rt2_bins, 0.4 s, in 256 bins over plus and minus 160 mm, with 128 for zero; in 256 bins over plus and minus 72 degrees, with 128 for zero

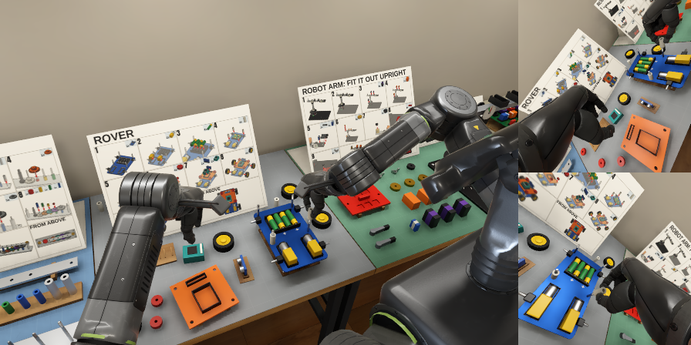R 423 31 129, 0 0 -100, 99 -12 0, 2, tips 16 34 124, 16 57 125, 7 45 63, -10 43 56, -22 42 51. L 444 317 192, 0 0 -100, -80 60 0, 16, tips 15 -25 124, 15 -69 126, 6 -44 74, -10 -40 66, -21 -39 60. Base. Camera -50 439 758, 67 -37 -64, -48 -88 0

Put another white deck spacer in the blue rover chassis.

0 130 128 126 126 126 128 255 128 128 128 128 128 128 128 128 128 128 128 128 128 128 128 128 128 128 128 128 128 212 128 128 128 128 128 128 128 128 128 128 128 128 128 128 128 128 128 128
